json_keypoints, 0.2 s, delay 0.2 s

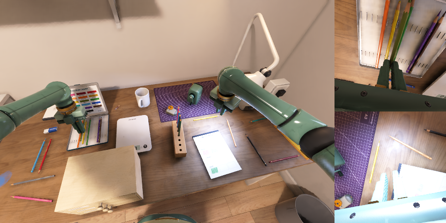R 549 -247 141, 13 -16 -98, -77 -64 0, 12. L 496 423 58, -24 -6 -97, 24 -97 0, 6. Base. Head 0 50. Camera 141 0 626, 64 0 -77, 0 -100 0
{"right": {"points": [532.9, -228.0, 258.8, 561.5, -237.1, 141.5, 536.6, -257.9, 141.5]}, "left": {"points": [525.1, 430.7, 173.9, 499.6, 410.2, 57.7, 493.1, 435.9, 57.6]}, "base": [0.0, 0.0, 0.000], "head": [0.001, 0.873]}

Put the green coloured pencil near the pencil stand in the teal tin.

{"left": {"points": [524.8, 430.0, 167.9, 499.3, 412.8, 51.4, 494.3, 432.6, 51.4]}}
